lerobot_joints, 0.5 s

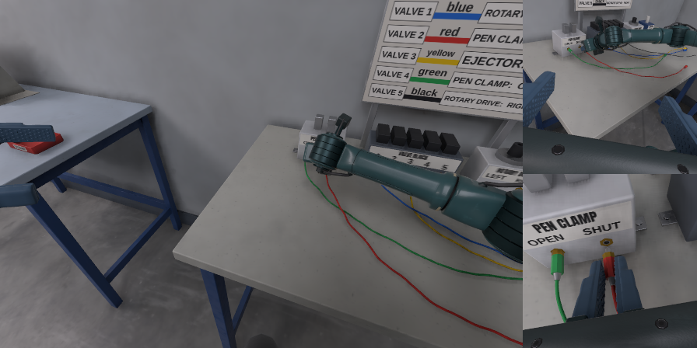R joints 72 28 -80 83 -158 76 79, 672 -187 901, 75 -27 -60, -33 -94 1, 12. L joints 18 38 38 131 -67 93 -19, 336 255 1131, 44 -87 -23, -90 -44 -6, 110. Torso joints 343. Base. Head 0 38. Camera 116 0 1283, 79 0 -62, 0 -100 0
{"right_j1.pos": 71.8, "right_j2.pos": 28.4, "right_j3.pos": -79.5, "right_j4.pos": 82.8, "right_j5.pos": -158.0, "right_j6.pos": 76.0, "right_j7.pos": 78.8, "right_grip.pos": 11, "left_j1.pos": 17.8, "left_j2.pos": 38.4, "left_j3.pos": 38.3, "left_j4.pos": 130.7, "left_j5.pos": -67.2, "left_j6.pos": 92.7, "left_j7.pos": -19.1, "left_grip.pos": 100, "t1.pos": 342.5, "forward.pos": 0.0, "left.pos": 0.0, "turn_left.pos": 0.0, "pan.pos": 0.0, "tilt.pos": 38.1}

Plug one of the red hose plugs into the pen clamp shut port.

{"right_j1.pos": 72.2, "right_j2.pos": 27.4, "right_j3.pos": -79.3, "right_j4.pos": 79.1, "right_j5.pos": -157.5, "right_j6.pos": 73.6, "right_j7.pos": 77.3, "right_grip.pos": 0, "left_j1.pos": 17.8, "left_j2.pos": 38.4, "left_j3.pos": 38.2, "left_j4.pos": 130.6, "left_j5.pos": -67.3, "left_j6.pos": 92.6, "left_j7.pos": -19.2, "left_grip.pos": 100, "t1.pos": 342.5, "forward.pos": -0.1, "left.pos": 0.0, "turn_left.pos": 0.0, "pan.pos": 0.0, "tilt.pos": 38.1}
